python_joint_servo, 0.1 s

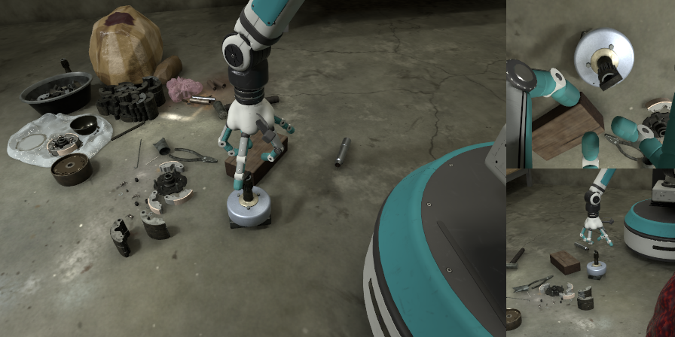R joints 41 47 96 0 37 -3, 478 -368 198, 0 0 -100, 78 -63 0, 43, tips 0 -30 133, 113 -36 129, 17 24 133, -17 23 133, -112 -36 129. Torso joints 70. Camera 513 219 686, -4 -74 -67, -99 10 -5
arm.servo_j([0.724, 0.815, 1.684, 0.006, 0.645, -0.047])
arm.gripper.move(0.043)
arm.move_thumb(0.000, -0.030, 0.133)
arm.move_index(0.113, -0.036, 0.129)
arm.move_middle(0.017, 0.024, 0.133)
arm.move_ring(-0.017, 0.023, 0.133)
arm.move_little(-0.112, -0.036, 0.129)
torso.move(0.070)

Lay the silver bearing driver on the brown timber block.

arm.servo_j([0.744, 0.812, 1.688, 0.006, 0.644, -0.073])
arm.gripper.move(0.044)
arm.move_thumb(0.000, -0.031, 0.133)
arm.move_middle(0.018, 0.025, 0.133)
arm.move_ring(-0.018, 0.024, 0.133)
arm.move_little(-0.112, -0.037, 0.129)
